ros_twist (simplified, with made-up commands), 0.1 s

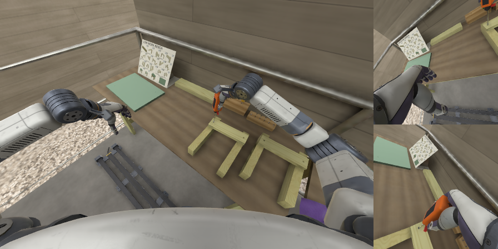R 612 -159 242, 9 13 -99, 98 14 10, 38, tips 11 17 128, 21 70 129, 2 69 125, -10 42 58, -22 41 53. L 467 285 254, 1 0 -100, -96 26 -1, 81, tips 15 1 125, 21 -95 125, 4 -95 126, -12 -96 122, -27 -94 107. Base. Head 0 52. Camera 121 1 685, 62 0 -79, 0 -100 0

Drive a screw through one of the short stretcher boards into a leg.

right_twist: {linear: {x: 0.003, y: -0.002, z: -0.005}, angular: {x: 0.00, y: 0.00, z: 0.00}}
right_gripper: {position: 0.023}
right_thumb: {thumb_x: 0.000, thumb_y: 0.000, thumb_z: 0.000}
right_index: {index_x: 0.000, index_y: 0.000, index_z: 0.000}
right_middle: {middle_x: 0.000, middle_y: 0.000, middle_z: 0.000}
right_ring: {ring_x: 0.000, ring_y: 0.000, ring_z: 0.000}
right_little: {little_x: 0.000, little_y: 0.000, little_z: 0.000}
left_twist: {linear: {x: 0.000, y: 0.000, z: 0.000}, angular: {x: 0.00, y: 0.00, z: 0.00}}
left_gripper: {position: 0.081}
left_thumb: {thumb_x: 0.000, thumb_y: 0.000, thumb_z: 0.000}
left_index: {index_x: 0.000, index_y: 0.000, index_z: 0.000}
left_middle: {middle_x: 0.000, middle_y: 0.000, middle_z: 0.000}
left_ring: {ring_x: 0.000, ring_y: 0.000, ring_z: 0.000}
left_little: {little_x: 0.000, little_y: 0.000, little_z: 0.000}
cmd_vel: {linear: {x: 0.000, y: 0.000}, angular: {z: 0.00}}
head: {pan: 0.00, tilt: 0.00}
